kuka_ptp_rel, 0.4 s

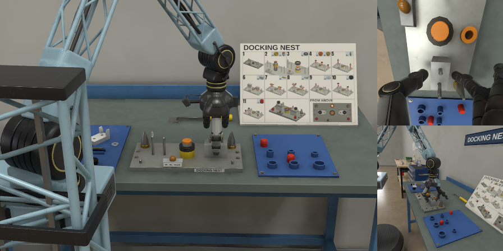R joints 22 30 -16 114 13 37 -51, 549 -334 53, 1 0 -100, 100 10 1, 53, tips 0 -39 175, 30 118 162, 0 37 178, -30 120 161. Torso joints 478. Base. Camera -911 -462 750, 91 13 -40, 14 -99 -1

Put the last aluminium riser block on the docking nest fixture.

PTP_REL {A1 -2.63, A2 -3.12, A3 -2.18, A4 -0.34, A5 -0.75, A6 3.59, A7 2.33}
GRIP(52.9)
SET_index({index_x 0.0, index_y 2.5, index_z -2.1})
SET_ring({ring_x 0.0, ring_y 1.8, ring_z -1.8})
